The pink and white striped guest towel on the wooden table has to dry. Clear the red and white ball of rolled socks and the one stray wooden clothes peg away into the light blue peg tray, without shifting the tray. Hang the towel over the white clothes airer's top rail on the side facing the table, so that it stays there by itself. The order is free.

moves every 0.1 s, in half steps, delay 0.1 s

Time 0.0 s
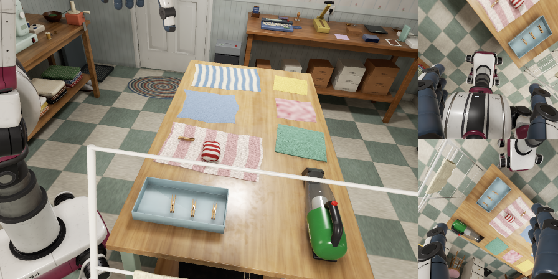C538 R475534389500600500439500580126t500425645i523574647m500574647r477574647e406515397 L426544464500600500561500421126t500576645i523426647m500426647r477426647e355518480

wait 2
R507506503498502500500
R515514508496508503500e511502505
R524522513492512503500e517504504
R531530518490516503500e523508507
R540540523486520502500e530510510
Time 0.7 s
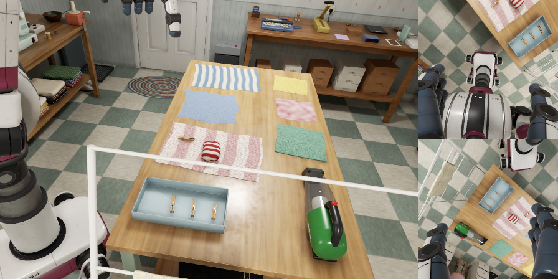C538 R478537391498600496445502583126t500425645i523574647m500574647r477574647e408515398 L425544464500600500561500421126t500576645i523426647m500426647r477426647e354518480

R547550530484524502500e536512513
R551560533484528500500e540514514
R558570536482532499500e545518516
R561578542479534497500e551522517
R562588550479534495500e553528517
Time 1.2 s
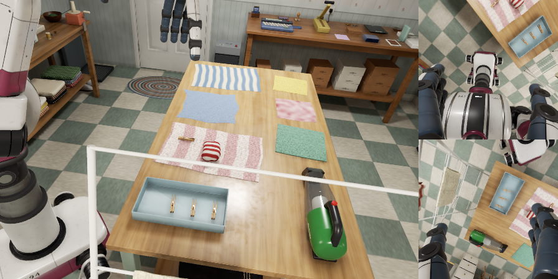C538 R492553399494598481468516593126t500425645i523574647m500574647r477574647e418519402 L425544464500600500561500421126t500576645i523426647m500426647r477426647e354518480

R560596554480536491500e555532516
R559604558484536486500e555534518
R558612564485536482500e555538518
R552618569489538479500e557542516
R545622572493538477500e555546514
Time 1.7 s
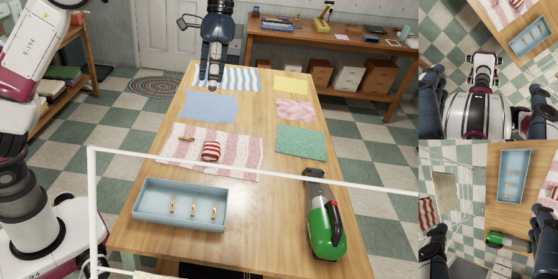C538 R509584417496594465508535593126t500425645i523574647m500574647r477574647e438531408 L425544464500600500561500421126t500576645i523426647m500426647r477426647e354518480

R539626575499540476500e552548511
R532626580505540475500e552552513
R524624581508542475500e552554513
R518622582513544476500e548556507
R510616583517544477500e543554504
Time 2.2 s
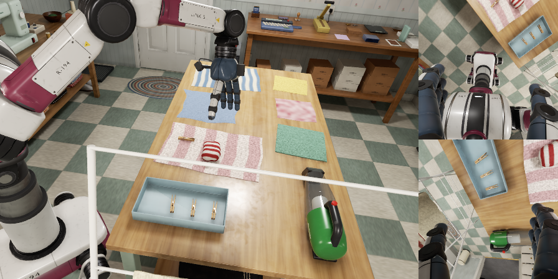C538 R517615436502594467546529584126t500425645i523574647m500574647r477574647e449543411 L426544464500600500561500421126t500576645i523426647m500426647r477426647e355518480

R504610582521546481500e540554498
R499600581524548482500e536554499
R495592578526548486500e536554497
R494582574527548488500e532552495
R494572568527548492500e527548492
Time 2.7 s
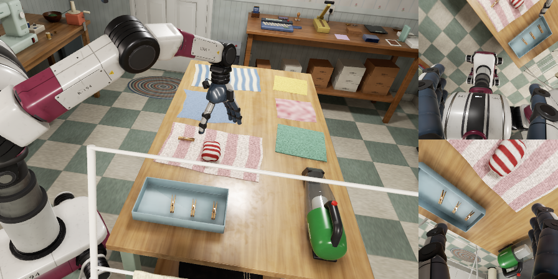C538 R517643458506598483581505558126t500425645i523574647m500574647r477574647e460560413 L426544464500600500561500421126t500576645i523426647m500426647r477426647e355518480

R493562562528548496500e527546488
R494552555526546498500e521542489
R495544549524542499500e519538493
R496536543520538501500e513532492
R495528535518532501500e513530494
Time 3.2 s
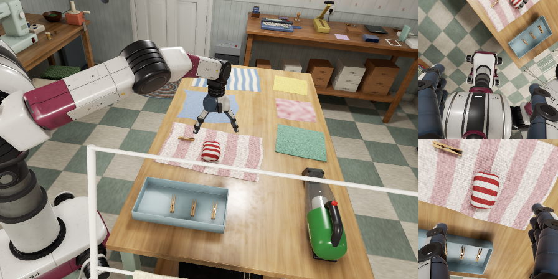C538 R516657474506600503598494519126t500425645i523574647m500574647r477574647e467572412 L426544464500600500561500421126t500576645i523426647m500426647r477426647e355519480

R496524527516526502500e513524490
R501518520512522502500e509518493
R500512514508516501500e507514493
R499506510506510501500e503508495
hold
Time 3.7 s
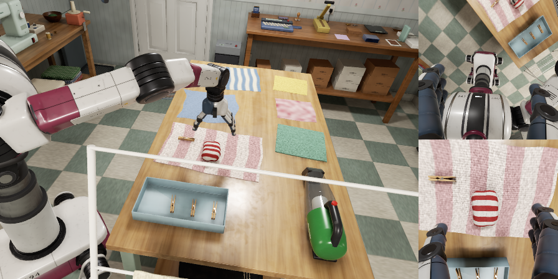C538 R515662480506599513600495497126t500425645i523574647m500574647r477574647e469579410 L426544464500600500561500421126t500576645i523426647m500426647r477426647e355518480

hold
hold
R500526500498502498500t500506500i500494500m500494500r500494500 L504512558507480503500
R498552500498506498500t500512500i500488500m500488500r500488500 L507522618513462506500
R496572503498506498500t500511500i500489500m500489500r500489500 L500526654517452508500
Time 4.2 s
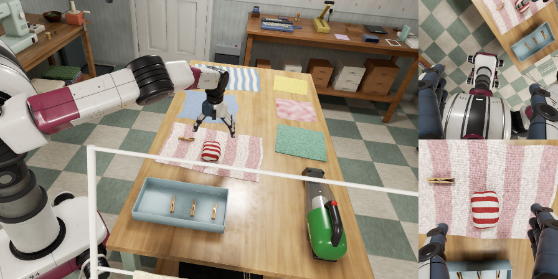C538 R515666480506599513600494494125t500428645i523570647m500570647r477570647e469580411 L426545472499600503568503427126t500576645i523426647m500426647r477426647e354518481

R496576501498508498500t500509499i500490499m500490499r500490499 L487522662520448509500e501510546
R496570499498508498500t500507499i500496499m500496499r500496499 L466514660520446509500e493510550
R496558501498506498500i500496500m500496500r500496500 L450508659520446509500e486508544
R498546500498504498500t500503502i500496501m500496501r500496501 L440502646520450509500e479504539
R500532500t500498500i500499500m500499500r500499500 L439500624517456508500e480500527
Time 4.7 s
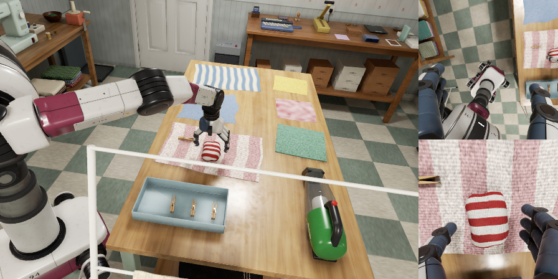C538 R514684480508599510599493488100t500440645i523558647m500558647r477558647e468591415 L418550515486598515593519469126t500576645i523426647m500426647r477426647e353521493

R498518500500502500500t500502500i500498500m500498500r500498500 L458498573513472504500
Rt500514500i500493500m500493500r500493500
Rt500503500i500499500m500499500r500499500 L500498502
Rt500499499i500502500m500502500r500502500
R500502500t500499499i500497500m500497500r500497500
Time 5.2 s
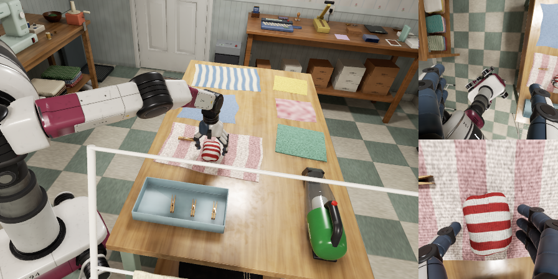C538 R514688480508599510599493487089t500446646i523553647m500553647r477553647e468594417 L411549528480596519596523486126t500576645i523426647m500426647r477426647e351521497

R500508500t500509499i500489500m500489500r500489500 L498500500
R500516500t500511500
R500512500t500511500i500489500m500489500r500489500
Rt500507500i500489500m500489500r500489500
Rt500505500i500488500m500488500r500488500
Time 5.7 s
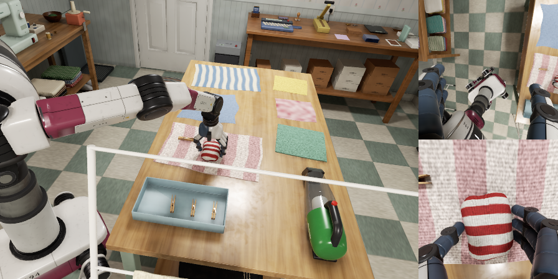C538 R514690480508599510599493487070t500454645i523541647m500542647r477541647e468596417 L411550528480596519596523486126t500576645i523426647m500426647r477426647e350521497

Rt500496500i500501500m500500499r500501500
Rt500503500i500501499m500500499r500501499
Rt500510499i500500499m500499499r500500499
Ri500495499m500496499r500495499
Rt500513499i500490499m500490499r500490499
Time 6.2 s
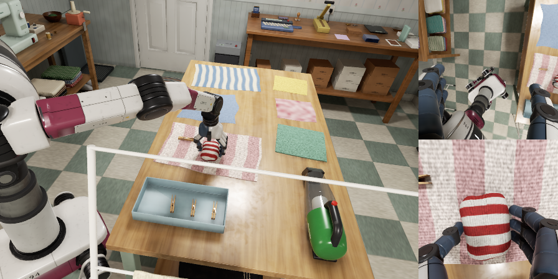C538 R514690480508599510599493487068t500454645i523540646m500540646r477540646e468596417 L411549528480596519596523486126t500576645i523426647m500426647r477426647e350521497

Rt500512499i500489499m500489499r500489499
Rt500512499m500489499
Rt500513499
hold
Rt500513499m500493499
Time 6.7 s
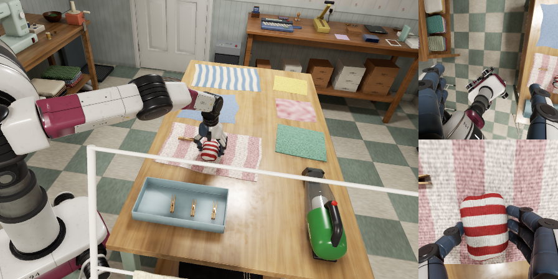C538 R514690480508599510599493487062t500456645i523535646m500535646r477535646e468596417 L411549528480596519596523486126t500576645i523426647m500426647r477426647e350521497

R500500500t500514498i500492499m500492499r500492499
hold
Ri500491499m500491499r500492499
R500496500
R500470500
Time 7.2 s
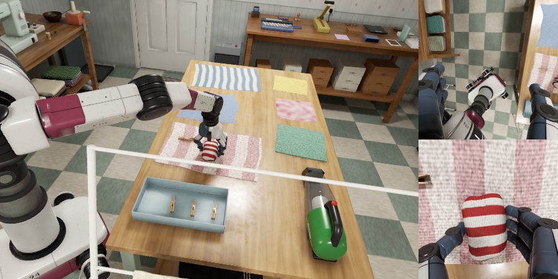C538 R514690480508599510599493487057t500459644i523533646m500533646r477533646e468596417 L411549528480596519596523486126t500576645i523426647m500426647r477426647e350521497

R497442496
R485424478t500514499i500492499m500492499r500492499
R472426458498500502500e512410446
R458452433496500503500e513416434
R446482417496500503500i500492499m500491499e508424430 Le498502500
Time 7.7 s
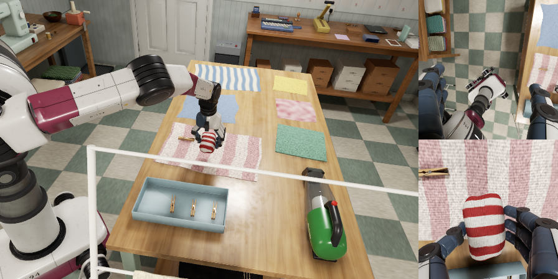C538 R510674474508599509599493487053t500461644i523532646m500532646r477531646e470580410 L411549528480596519596523486126t500576645i523426647m500426647r477426647e350521497

R438498408497500505500e502432433
R438500408497500505500e499442437
R438502406495500505500e496450442
R440504406e492454447
R440504408497502505500e489456449
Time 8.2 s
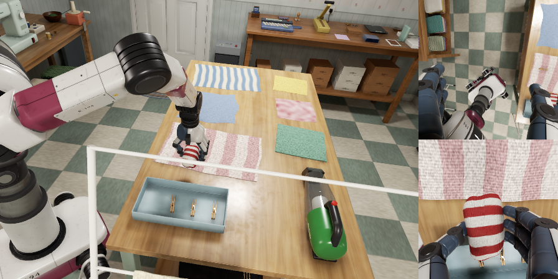C538 R494673449506600507599495487051t500462645i523530647m500530647r477530646e470562393 L411549528480596519596523486126t500576645i523426647m500426647r477426647e350521497

R438502408497502505500t500510499i500494499m500494499e486458456
R438504408494500503500t500509499i500495499e484460460
R443504413494500503500t500508499r500496500e483464466
R450504422497500505500t500507499m500495499e482470474
R458502435t500506499i500496499e483474482
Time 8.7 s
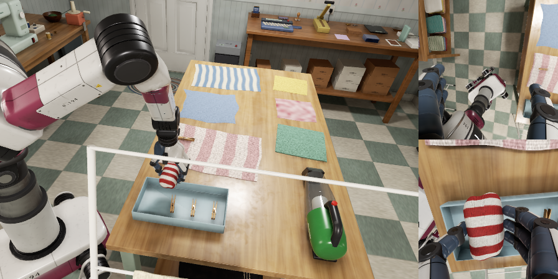C538 R477674423504600504599497486050t500462645i523530647m500530647r477530647e464548380 L411550528480596519596523486126t500576645i523426647m500426647r477426647e350521497

R466500448496500503500e486480488
R474500461r500497499e491486493
R485502480
hold
Rt500509499i500494499m500493498r500494499
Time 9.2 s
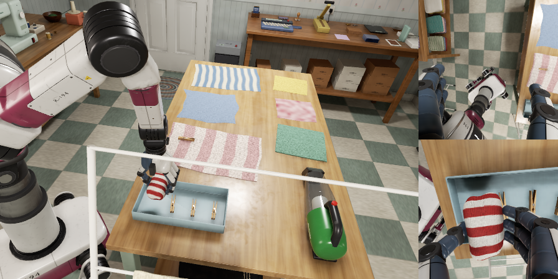C538 R471674415503600503599498487051t500462645i523530646m500530647r477530646e462545378 L411549528480596519596523486126t500576645i523426647m500426647r477426647e350521497

Rt500510499i500493499
R500504500
R500524500
R500546500i500494499
R500556500m500494499e511532561
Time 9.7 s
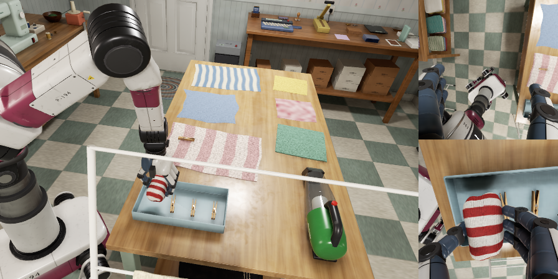C538 R471678415503600503599498486050t500462645i523529647m500529646r477529646e463546381 L411549528480596519596523486126t500576645i523426647m500426647r477426647e350521497

R500554500e509532561
R500542500t500509499i500495499r500496499e507528548
R500530498t500508499e505522532
R500516498m500495499
Rt500507499
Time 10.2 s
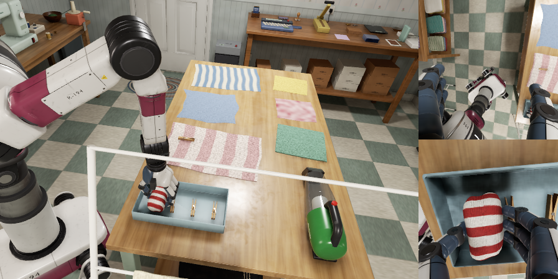C538 R471690414502600503599498487050t500462645i523529647m500529646r477529646e465554394 L411550528480596519596523486126t500576645i523426647m500426647r477426647e350521497

Rr500496500
R500500500
Rt500506500i500497500m500496500r500497500
Rt500502500i500499500m500499500r500499500
Rt500499500i500501500m500501500r500501500
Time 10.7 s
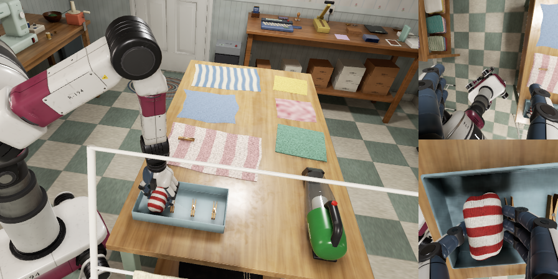C538 R471690415503600503599498486050t500461645i523530647m500529647r477529647e465554395 L411549528480596519596523486126t500576645i523426647m500426647r477426647e350521497

Rt500498500i500502500m500502500r500502500
Rt500497500i500503500m500503500r500503500
Rt500496500i500504500m500504500r500504500
Rt500488500i500516500m500515500r500515500
Rt500488500m500515500r500515500
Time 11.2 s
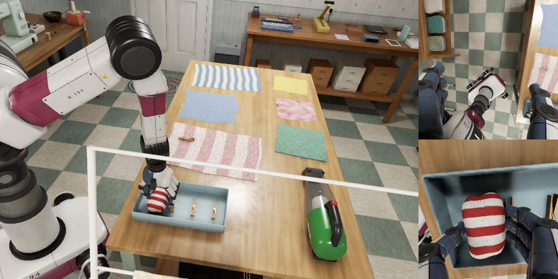C538 R471690415503600503599498487059t500457645i523534647m500534647r477533647e465554395 L411549528480596519596523486126t500576645i523426647m500426647r477426647e350521497

Rt500491500
Rt500498500
R500498500t500502500
R500478500
R500458500r500501500
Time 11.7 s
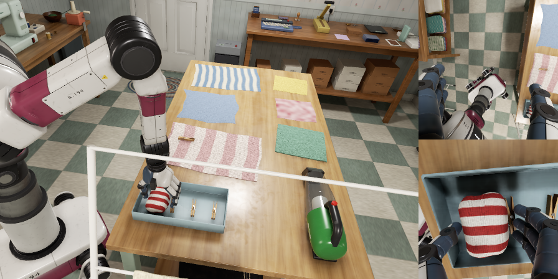C538 R471689414503600503599498487081t500449645i523547647m500547647r477547647e465554395 L411550528480596519596523486126t500576645i523426647m500426647r477426647e350521497

R500448500
R500448500
R498456500
R498468500
R500482500
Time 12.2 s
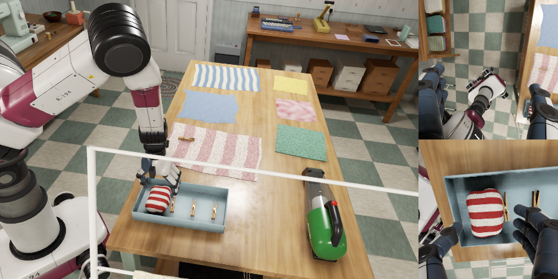C538 R471676415503600503599498486079t500450645i523547647m500547647r477547647e463546382 L411549528480596519596523486126t500576645i523426647m500426647r477426647e350521497

hold
hold
hold
Ri500501500m500501500r500501500
Rt500496501i500509500m500505501r500509500
Rt500489502i500522498m500513501r500522498
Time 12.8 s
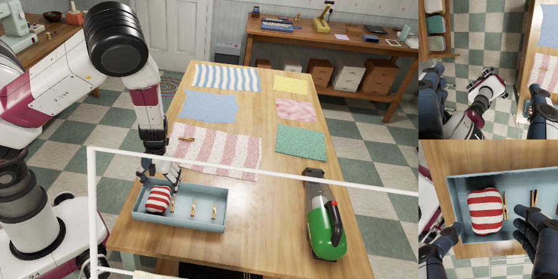C538 R471675415503600503599498486080t500450645i523548647m500548647r477548647e462545379 L411549528480596519596523486126t500576645i523426647m500426647r477426647e350521497

Rt500481502i500544489m500521501r500543489
Rt500478499i500541486m500521499r500540487
Rr500528488
Rt500490498i500512492r500513492
Rt500496499i500506496r500508494
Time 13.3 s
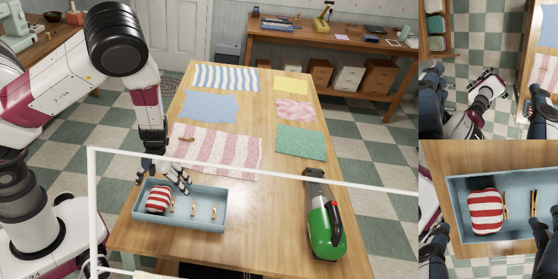C538 R471675415503600503599498486126t500426645i523596634m500573647r477597634e462545379 L411549528480596519596523486126t500576645i523426647m500426647r477426647e350521497

Ri500504497r500506495
R501500504500498500500t500504500i500505497m500496500
R504500528498486498500t500512500m500489500
R510502555495472497500m500489500e512518525
R515504579495462495500t500510499m500490499
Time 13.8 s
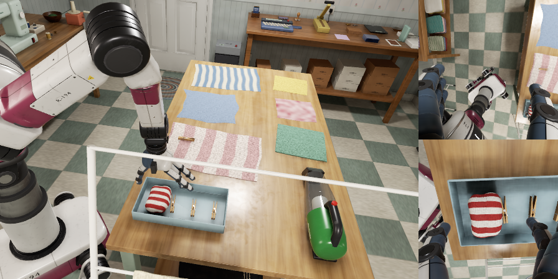C538 R472675419503600502600497494116t500432646i523602629m500565647r477602629e462545381 L411549528480596519596523486126t500576645i523426647m500426647r477426647e350521497

R518504594495454495500t500507499m500490499
R519502602495448495500t500506500m500489500
R519502602495448493500t500506500m500488500
R521504602495448493500t500507500m500488500e506540558
R519504604495448493500t500508500m500488500e504544558
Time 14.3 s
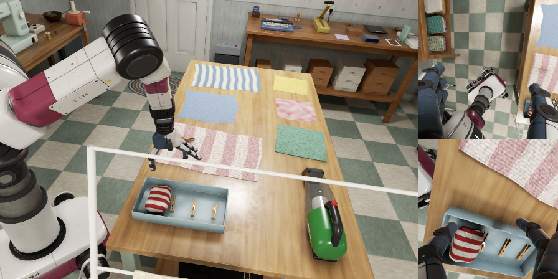C538 R477676444508600499592493538089t500442645i523603629m500549647r477602629e465554395 L411549528480596519596523486126t500576645i523426647m500426647r477426647e350521497

R519502602495448493500t500508500m500488500e500544559
R519502602495448493500t500509500m500488500
R521502602495450493500t500509500m500488500 L500500500
R521504602495450493500t500509500m500488500
R521504602495448493500t500509500m500488500
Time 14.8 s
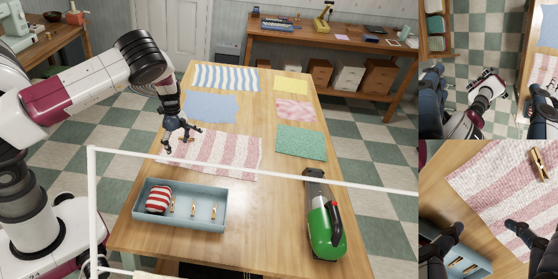C538 R482677472515599498563492577061t500453645i523603629m500532647r477602629e465567411 L411549528480596519596523486126t500576645i523426647m500426647r477426647e350521497

R519504602495448493500t500509500m500495500
R518508600497450492500t500511500m500495500
R519518592497452492500t500512500
R516536570497462492500t500512499
R511550547499476494500
